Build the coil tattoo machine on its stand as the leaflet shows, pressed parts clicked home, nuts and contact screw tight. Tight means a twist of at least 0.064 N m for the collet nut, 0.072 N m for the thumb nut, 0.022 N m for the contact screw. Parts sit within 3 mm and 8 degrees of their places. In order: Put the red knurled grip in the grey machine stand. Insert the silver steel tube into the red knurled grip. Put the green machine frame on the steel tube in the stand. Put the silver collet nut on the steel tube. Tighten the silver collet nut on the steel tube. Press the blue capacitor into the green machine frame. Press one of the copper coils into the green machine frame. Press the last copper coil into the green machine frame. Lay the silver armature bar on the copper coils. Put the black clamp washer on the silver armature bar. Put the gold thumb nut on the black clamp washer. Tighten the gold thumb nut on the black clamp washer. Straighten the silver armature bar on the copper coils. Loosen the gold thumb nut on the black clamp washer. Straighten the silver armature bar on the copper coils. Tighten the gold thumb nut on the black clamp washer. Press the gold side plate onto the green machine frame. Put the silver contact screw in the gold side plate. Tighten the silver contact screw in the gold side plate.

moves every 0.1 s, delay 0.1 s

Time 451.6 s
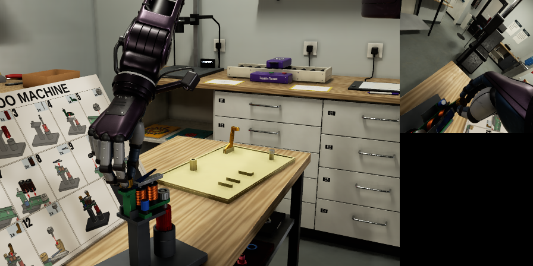C515 R474560397499600499459499409012t512527604i520553605m505551604r492534553l483533548e502475468

R502500499501516499500r500500498l500500498e505525516
R502500500500526500500t504521492r500500498l500500498e507532517
R501500500500532501500
R501500499500540501500i498491497r500500498l500500498
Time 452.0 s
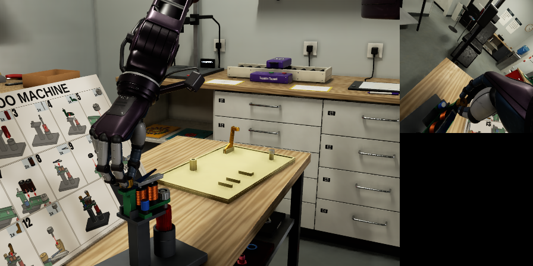C515 R474560397500600500438500421011t510527604i520551605m504551605r492534551l483533546e504485474

R501499498500544501500t506518494m500492497r500500498
R501499498500532501500t508516495i498492497m500493497l500501499
Rt509514495i498493497m500494497r500501498l500501499
Rt510512496i499494498m501496498
